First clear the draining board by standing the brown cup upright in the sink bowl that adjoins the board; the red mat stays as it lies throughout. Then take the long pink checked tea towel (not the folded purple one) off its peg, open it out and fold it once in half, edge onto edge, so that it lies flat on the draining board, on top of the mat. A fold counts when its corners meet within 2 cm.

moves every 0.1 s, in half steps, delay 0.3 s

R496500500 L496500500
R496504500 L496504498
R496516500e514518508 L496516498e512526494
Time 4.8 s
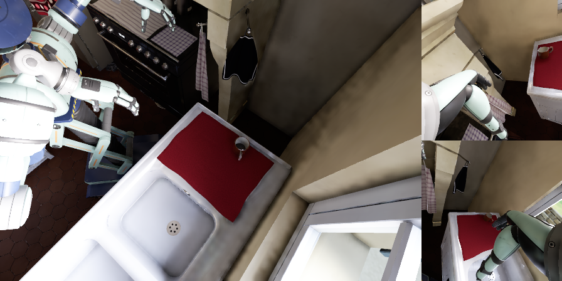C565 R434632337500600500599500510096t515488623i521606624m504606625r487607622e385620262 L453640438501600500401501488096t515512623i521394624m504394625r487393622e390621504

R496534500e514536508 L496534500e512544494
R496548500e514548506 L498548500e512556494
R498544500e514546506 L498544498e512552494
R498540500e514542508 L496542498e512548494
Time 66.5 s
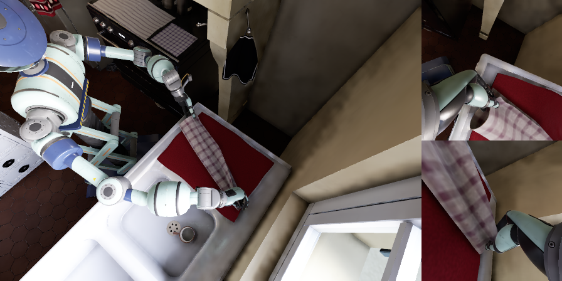C565 R539722275539583461580490560000t516540625i522552626m503549625r488547622e418682283 L487722385541541418493412453000t520458626i522446627m507453626r487453622e412705468

Rt503532485i497480491m501494497r500501500 Lt499465484i497521491m498508495r500499500
Rt501516493i499492496m501502499r499508500 Lt497482492i498510496m497498498r500493500
Rt499496498i499507499m501511500r500515500 Lt495505498i499496498m497489499r500488501
Rt498487499i499513499m501516501r500516500 Lt495513499i500491499m499484501r500485500
Rt499485500i498514499m500515501 L496496500t496513498i500489499m499484501
Ri499510500m500510501r500506500 Li500492499m499491500r500493499
Rt500496501i499503500 Lt500503500i500498500m499497500
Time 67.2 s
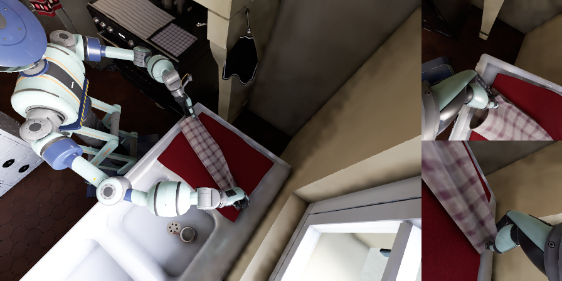C565 R539722275539583461580490560000t516541624i522555626m504553624r487555622e418682283 L487722385541541418493412453000t519459625i521444627m505450624r487447622e412705468

Ri500499500m500501500
Rt500501500m500498500 Lm499498501
hold
L496500500
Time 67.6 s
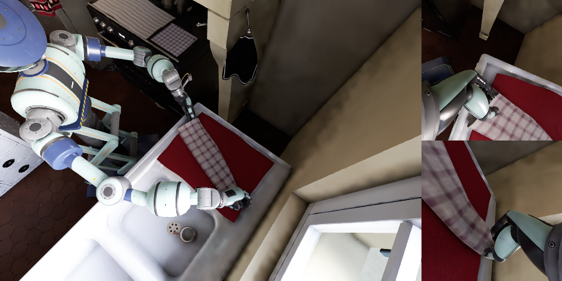C565 R539722275539583461580490560027t515526625i520568625m504568625r487566622e419682283 L487721385541541418493412452021t515471624i521435625m504436625r487436621e412705468

L496500498m500498500r500498500
L496498498
hold
L494498500r500499501
R490494504 L492494504
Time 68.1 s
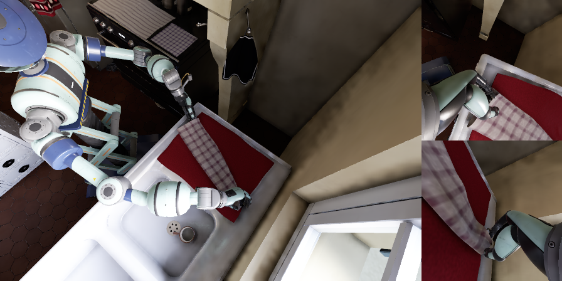C565 R539722275539583461580490560024t515527624i521567625m504566625r487567622e419682283 L487721385541541419493412452021t515471625i521436626m504435625r487435621e412705468

R488490504 L490492512
R486484502 L489488520m500501500r500501500
R486478500 L485484526502500498500
R486474502 L485480532504504492500
R484472502 L487476544508508484500e489492538
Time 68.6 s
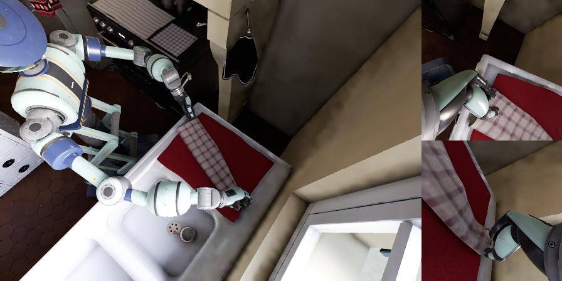C565 R539721275539583461580490560024t515527624i521567625m504566625r487567622e418682283 L487720386541541418494412452021t515471625i521436626m504434625r487434622e412705469

R486472504 L488470556511512476500e483486552
R486474502 L490466564515516470500
R488480502 L490466566517518466500
R490488500 L492472556515516470500
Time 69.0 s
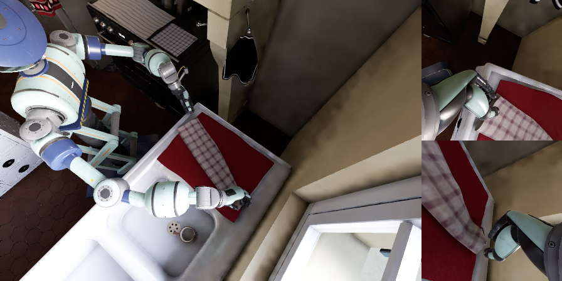C565 R538716275539583461580490560024t515527624i521567625m504566625r487567622e417680281 L484716395541541419484415449021t515471625i521436626m504436625r487435622e408703480

R492494502 L493480542511512478500
L497486524506506488500
R492498502 L496492508502502494500
hold
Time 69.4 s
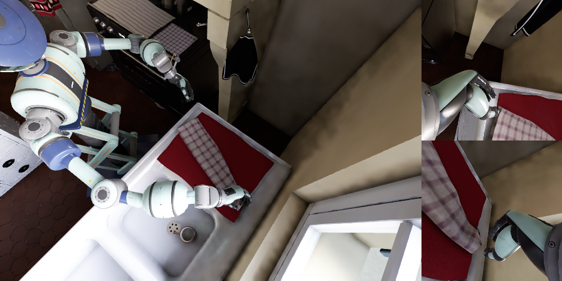C565 R538713275539583461580490560024t515527624i521567625m504566625r487567622e417679280 L482709408541541419460428443020t515471625i521436626m504436625r487435622e402701492

hold
L498498500
R492498502502504498500t500503500i500497500m500497500r500496500
R490502500504512494500t500505500i500495500m500495500r500494500
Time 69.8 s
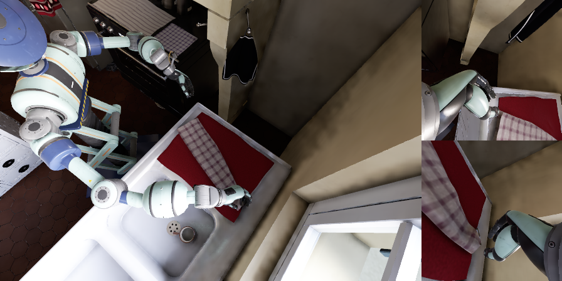C565 R538713275539583461580490560024t515527624i521567625m504566625r487567622e417679280 L482708410541541419455431443020t515471625i521436626m504436625r487435622e401701493

R490506496510522488500m500495500
R488508492515530480500t500504500i500495500m500495500r500494500
R488512492517536478500t500504500i500495500m500495500r500494500
R488514494517538478500t500504500i500495500m500495500r500494500
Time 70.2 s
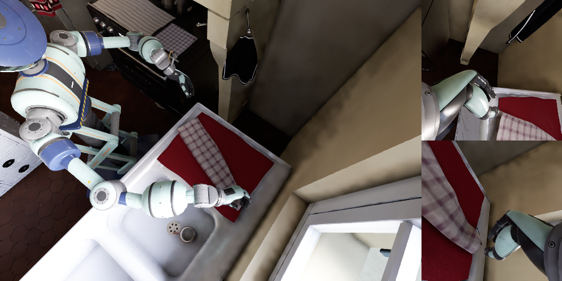C565 R537714275540583460584484552016t515531624i521563625m504562625r487561622e414680277 L482708410541541419456431443020t515471625i521436626m504436625r487435622e401701493

R490514496519538475500t500504500i500495500m500495500r500494500e504526510
R492512494519538475500t500505500i500495500m500495500r500495500
R494512494517534478500t500505500i500494500m500495500
R496512498513528482500t500505500m500496500
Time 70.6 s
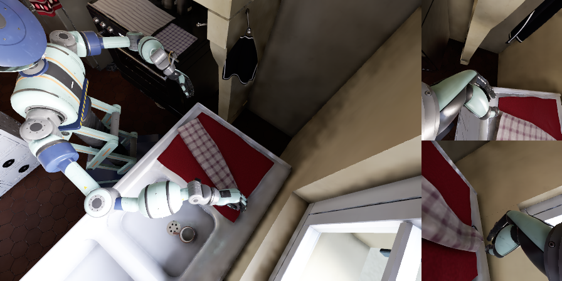C565 R536716273542581460590467528007t515535624i521557626m504557625r487555622e410684273 L482708410541541419456431443020t515471625i521436626m504436625r487435622e401701493

R500516502510520486500t500502499i500498499m500499499
R506518508t501512496i500492497m500496498
R510516510t502522491i499486495m500493497
R510512512t504530485i498481492m501491496r500496500
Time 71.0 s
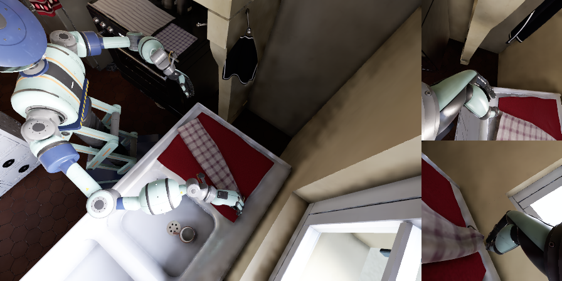C565 R536720272545579459587450500000t515540625i521552626m504551625r487551622e409691274 L482708410541541419456431443020t515471625i521436626m504436625r487435622e401701493

R510508512i498481491
R510506512t504527486
R510504512m500492496
R506502510i498481491
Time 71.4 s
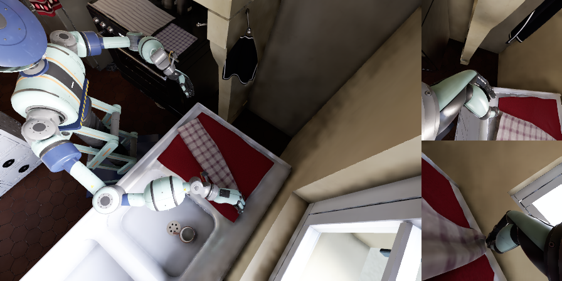C565 R540723274546579459586450499000t515546623i522551626m505548624r487548622e412693278 L482708410541541419456431443020t515471625i521436626m504436625r487435622e401701493

R502500506
hold
hold
R494498500
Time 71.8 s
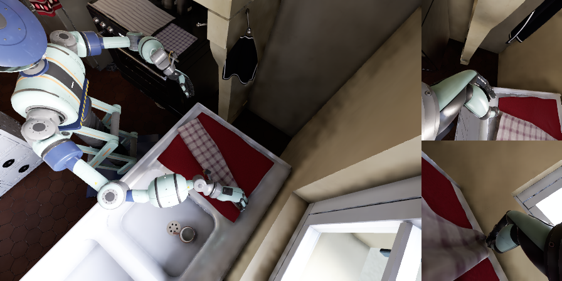C565 R542724276545579458587450500000t514546623i521552626m505548625r487547622e414693281 L482708410541541419456431443020t515471625i521436626m504436625r487435622e401701493

hold
hold
hold
R494500500
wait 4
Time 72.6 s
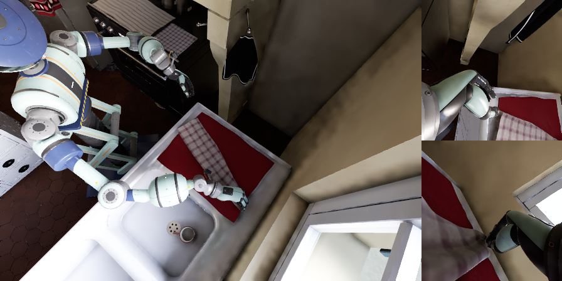C565 R542724276546579459586450500000t514546623i521552626m505548625r487547622e415693281 L482708410541541419456431443020t515471625i521436626m504436625r487435622e401701493

R496500500
R498504502
R498506504
R498508504
R498508504
R500508504
R500508504
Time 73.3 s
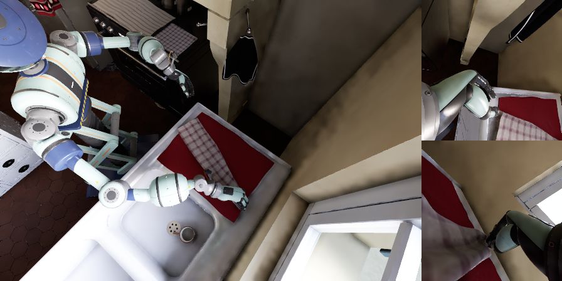C565 R543726277546579459586450500000t514546623i521552626m505548625r487547622e415694283 L482708410541541419456431443020t515471625i521436626m504436625r487435622e401701493

R498508506
R498508504
R498508502502500500500
R498506502
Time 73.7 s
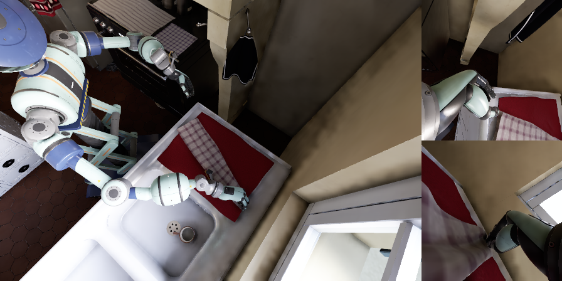C565 R544728277546579459586450500000t514546623i521552626m505548625r487547622e417695285 L482708410541541419456431443020t515471625i521436626m504436625r487435622e401701493

R496506502
R494500500
hold
hold
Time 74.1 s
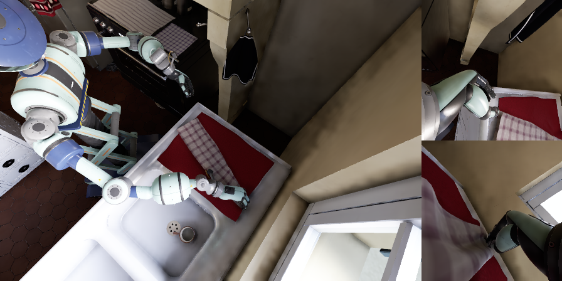C565 R545728278546579459586449499000t514546623i521552626m505548625r487547622e417695286 L482708410541541419456431443020t515471625i521436626m504436625r487435622e401701493

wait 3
R492496500t504524487i498481491m500493496
R492488498t503513493i499490495m500501498r500506500
R492476498t501492500i500507500m500512500r499517502
R492464498498500500500t501481502i500517501m499518503r500517500 L496498500
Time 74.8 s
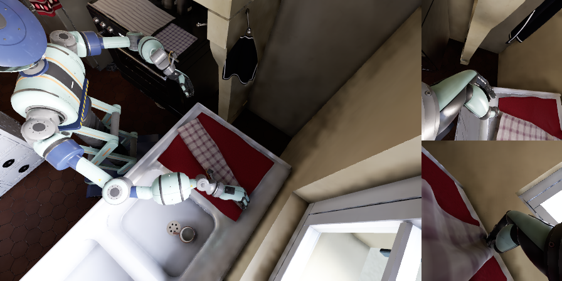C565 R545728278546579459586450499000t514546623i521552626m505548625r487547622e417695285 L482708410541541419456431443020t515471625i521436626m504436625r487435622e401701493

R488456498t500478503i500513501m500513502r501515499
R482452499i500511500m500510501
R470452499t500493500m500505499r500505500
R458454497
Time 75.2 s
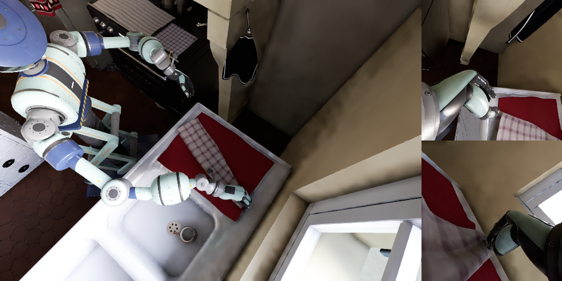C565 R544723277546579458586450500012t515535623i522562626m504562626r487563622e416692283 L482708410541541419456431443020t515471625i521436626m504436625r487435622e401701493

R450456497
R450458497
R460468497
R472480499
